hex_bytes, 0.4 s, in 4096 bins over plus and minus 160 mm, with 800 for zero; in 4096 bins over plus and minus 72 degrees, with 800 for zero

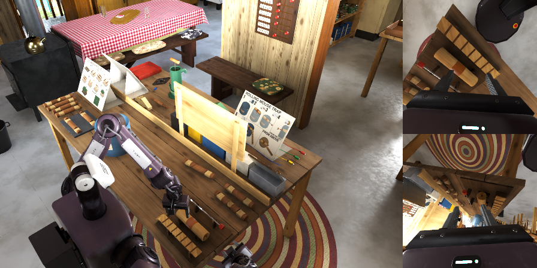R 104 1171 694, -18 61 77, -74 43 -51, 50. L -120 1173 870, 5 100 5, -99 5 15, 76. Base. Camera 1339, -1 63 78, 100 1 0

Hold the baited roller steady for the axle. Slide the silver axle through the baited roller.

80870DA698A06B84F58B577875C8DE8207E16B44F2800800800
